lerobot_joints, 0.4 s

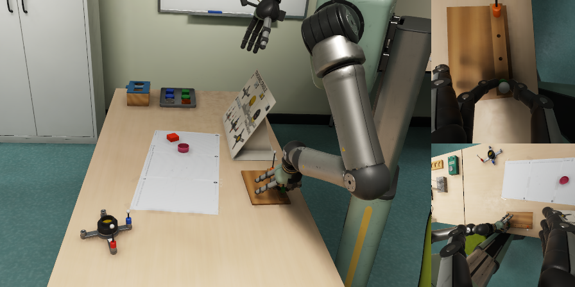R joints 118 43 -84 143 -64 19 -100, 338 -30 1263, 9 42 -90, 56 -77 -31, 126, tips 0 -75 145, 23 74 147, 0 74 147, -23 74 147. L joints -35 25 -39 117 -9 -48 76, 171 4 790, 18 -45 -87, -92 -40 1, 12, tips 0 16 144, 23 -92 138, 0 -14 146, -23 -92 138. Torso joints 877. Base. Camera -97 1267 1610, 35 -82 -46, -90 -42 6
{"right_j1.pos": 117.7, "right_j2.pos": 42.9, "right_j3.pos": -83.5, "right_j4.pos": 143.2, "right_j5.pos": -63.5, "right_j6.pos": 19.3, "right_j7.pos": -100.0, "right_grip.pos": 100, "right_thumb_x.pos": 0.0, "right_thumb_y.pos": -75.3, "right_thumb_z.pos": 145.1, "right_index_x.pos": 23.0, "right_index_y.pos": 73.6, "right_index_z.pos": 146.7, "right_middle_x.pos": 0.0, "right_middle_y.pos": 73.6, "right_middle_z.pos": 146.7, "right_ring_x.pos": -23.0, "right_ring_y.pos": 73.6, "right_ring_z.pos": 146.7, "left_j1.pos": -34.6, "left_j2.pos": 25.3, "left_j3.pos": -39.4, "left_j4.pos": 116.9, "left_j5.pos": -9.3, "left_j6.pos": -47.9, "left_j7.pos": 76.3, "left_grip.pos": 9, "left_thumb_x.pos": 0.0, "left_thumb_y.pos": 15.6, "left_thumb_z.pos": 144.2, "left_index_x.pos": 23.0, "left_index_y.pos": -92.0, "left_index_z.pos": 137.9, "left_middle_x.pos": 0.0, "left_middle_y.pos": -13.8, "left_middle_z.pos": 145.6, "left_ring_x.pos": -23.0, "left_ring_y.pos": -92.2, "left_ring_z.pos": 137.8, "t1.pos": 877.3, "forward.pos": 0.0, "left.pos": 0.0, "turn_left.pos": 0.0}

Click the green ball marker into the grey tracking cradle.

{"right_j1.pos": 117.7, "right_j2.pos": 42.8, "right_j3.pos": -83.5, "right_j4.pos": 143.2, "right_j5.pos": -63.5, "right_j6.pos": 19.3, "right_j7.pos": -100.0, "right_grip.pos": 100, "right_thumb_x.pos": 0.0, "right_thumb_y.pos": -75.3, "right_thumb_z.pos": 145.1, "right_index_x.pos": 23.0, "right_index_y.pos": 73.6, "right_index_z.pos": 146.8, "right_middle_x.pos": 0.0, "right_middle_y.pos": 73.6, "right_middle_z.pos": 146.8, "right_ring_x.pos": -23.0, "right_ring_y.pos": 73.6, "right_ring_z.pos": 146.8, "left_j1.pos": -35.2, "left_j2.pos": 25.7, "left_j3.pos": -39.1, "left_j4.pos": 119.4, "left_j5.pos": -9.6, "left_j6.pos": -49.8, "left_j7.pos": 76.8, "left_grip.pos": 0, "left_thumb_x.pos": 0.0, "left_thumb_y.pos": 7.2, "left_thumb_z.pos": 141.0, "left_index_x.pos": 23.0, "left_index_y.pos": -87.1, "left_index_z.pos": 141.2, "left_middle_x.pos": 0.0, "left_middle_y.pos": -1.9, "left_middle_z.pos": 140.2, "left_ring_x.pos": -23.0, "left_ring_y.pos": -86.9, "left_ring_z.pos": 141.3, "t1.pos": 877.2, "forward.pos": 0.1, "left.pos": 0.0, "turn_left.pos": 0.0}
